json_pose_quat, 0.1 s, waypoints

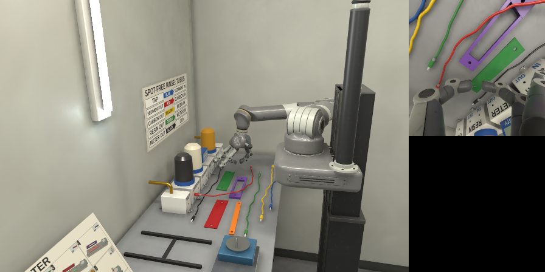R 377 -387 903, 12 -5 -99, 80 59 7, 16, tips 0 -21 158, 30 122 160, 0 19 160, -30 125 157. Base. Camera 131 1209 1570, 25 -92 -30, -97 -25 -3
{"arm": {"position": [0.377, -0.387, 0.903], "rotation": [0.068, 0.451, 0.890, 0.004], "gripper": 0.016, "thumb": [0.000, -0.021, 0.158], "index": [0.030, 0.122, 0.160], "middle": [0.000, 0.019, 0.160], "ring": [-0.030, 0.125, 0.157]}, "base": [0.000, 0.000, 0.000]}

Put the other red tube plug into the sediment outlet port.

{"arm": {"position": [0.366, -0.416, 0.902], "rotation": [0.061, 0.495, 0.867, 0.000], "gripper": 0.017, "thumb": [0.000, -0.022, 0.158], "index": [0.030, 0.125, 0.157], "middle": [0.000, 0.020, 0.160], "ring": [-0.030, 0.125, 0.156]}, "base": [0.001, 0.000, 0.000]}
